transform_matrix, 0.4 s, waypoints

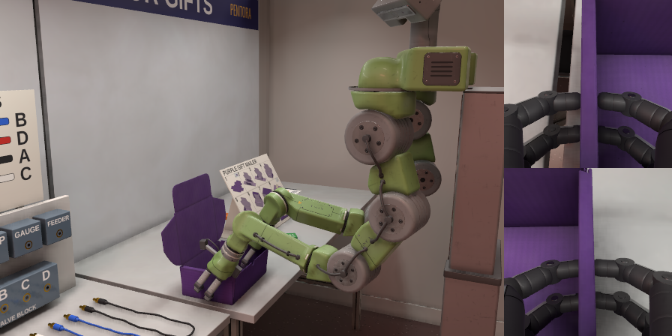R 565 -112 21, 52 2 -85, 4 -100 0, 5, tips 18 -10 130, 18 11 130, -18 11 130, -18 -11 128. L 552 126 20, 52 0 -85, 2 -100 1, 11, tips 19 15 128, 18 -13 127, -18 -12 127, -18 15 127. Base. Camera -128 1230 635, 43 -88 -20, -90 -44 0
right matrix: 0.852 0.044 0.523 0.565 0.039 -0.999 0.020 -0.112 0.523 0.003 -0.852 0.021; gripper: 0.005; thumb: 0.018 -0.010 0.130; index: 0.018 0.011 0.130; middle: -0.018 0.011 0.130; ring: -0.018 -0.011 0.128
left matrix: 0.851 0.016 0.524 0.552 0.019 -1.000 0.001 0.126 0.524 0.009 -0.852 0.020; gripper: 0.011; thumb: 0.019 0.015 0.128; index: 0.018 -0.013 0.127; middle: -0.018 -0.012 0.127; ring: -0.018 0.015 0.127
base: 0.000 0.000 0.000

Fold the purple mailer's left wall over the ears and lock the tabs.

right matrix: 0.846 0.044 0.531 0.565 0.037 -0.999 0.022 -0.111 0.531 0.001 -0.847 0.019; gripper: 0.011; thumb: 0.018 -0.014 0.130; index: 0.018 0.014 0.129; middle: -0.018 0.014 0.129; ring: -0.018 -0.014 0.128
left matrix: 0.846 0.029 0.532 0.550 0.024 -1.000 0.016 0.125 0.533 0.000 -0.846 -0.002; gripper: 0.010; thumb: 0.019 0.014 0.127; index: 0.018 -0.011 0.126; middle: -0.018 -0.011 0.127; ring: -0.018 0.013 0.126
